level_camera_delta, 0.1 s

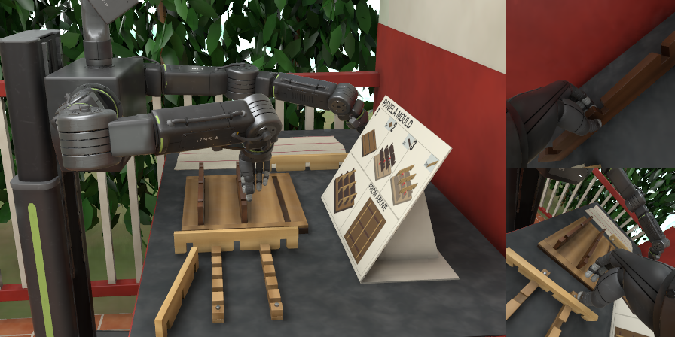R -14 455 1141, 0 100 0, -8 0 100, 28, tips 13 19 105, 18 59 106, 3 59 106, -11 60 102, -23 62 92. L 337 554 1623, 0 100 0, -98 0 -19, 12, tips 13 -27 105, 18 -52 105, 3 -50 106, -10 -52 102, -24 -54 92. Base. Camera 1392, 0 34 94, 100 1 0

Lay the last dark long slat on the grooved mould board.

R500500500500500500501t500500500m500500500r500500500l500499500 L500500500500500500488t500496500i500503500m500502500r500505500l500506500 B500500500
